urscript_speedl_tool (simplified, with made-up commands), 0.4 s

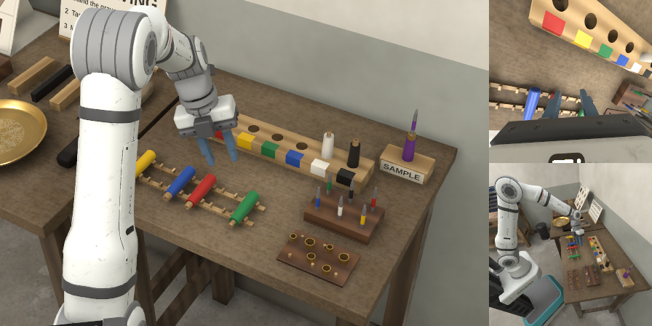R -51 973 1077, 28 96 -10, 96 -28 -4, 36. Base. Camera 1039, 0 68 74, 100 1 0

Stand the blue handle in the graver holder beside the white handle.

speedl(in_tool([-0.055, -0.129, -0.026, 0.31, 0.69, 0.81]), a=5)
rq_move(171)
set_base([0.000, 0.000, 0.000])
